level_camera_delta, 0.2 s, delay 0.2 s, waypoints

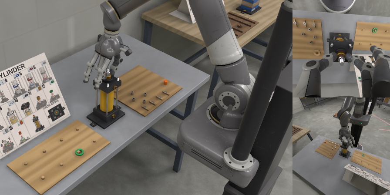R -75 872 1256, -4 100 -5, -62 -6 -78, 23, tips 0 -24 175, 30 95 176, 0 22 178, -30 95 176. Base. Camera 1101, 6 62 79, 100 -10 0

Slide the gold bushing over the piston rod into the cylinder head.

R500500500501500499485t500506498i500500500m500491497r500500500 B500500500
